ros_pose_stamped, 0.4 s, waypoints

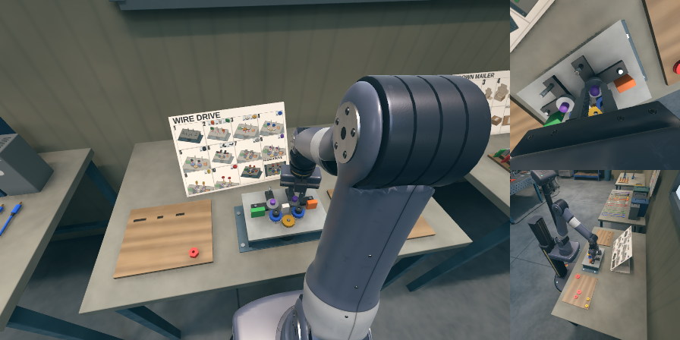R 415 -59 116, 0 0 -100, -26 -96 0, 24. Base. Head -10 46. Camera 20 140 677, 69 -12 -72, -17 -99 0
pose: {position: {x: 0.4151, y: -0.0590, z: 0.1163}, orientation: {x: -0.991, y: 0.133, z: 0.001, w: 0.001}}
gripper: {position: 0.0237}
base: {forward: 0.0000, left: 0.0000, turn_left: 0.000}
head: {pan: -0.170, tilt: 0.802}

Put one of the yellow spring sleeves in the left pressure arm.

pose: {position: {x: 0.4155, y: -0.0605, z: 0.1245}, orientation: {x: -0.991, y: 0.133, z: 0.001, w: 0.001}}
